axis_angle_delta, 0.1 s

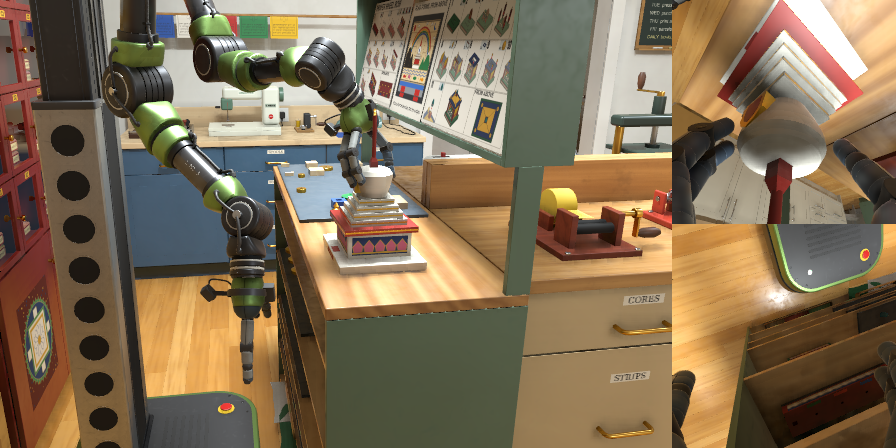R 229 -388 744, 8 20 -98, 19 96 21, 126, tips 0 -88 137, 12 87 138, -12 87 138. L 474 -264 1028, 21 -31 -93, 78 62 -3, 91, tips 0 55 145, 12 -53 146, -12 -54 147. Base. Camera 202 -1360 1277, 17 94 -30, 98 -18 1

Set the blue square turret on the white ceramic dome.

right position: 0.0 0.0 0.0; rotation: -0.80 0.59 0.07 0.1; thumb: 0.0 0.0 0.0; index: 0.0 0.0 0.0; middle: 0.0 0.0 0.0
left position: 0.2 0.9 2.8; rotation: 0.15 -0.08 -0.99 1.5; gripper: 9.0; thumb: 0.0 0.1 0.0; index: 0.0 0.1 0.0; middle: 0.0 0.1 0.0
base: 0.0 0.0 0.0
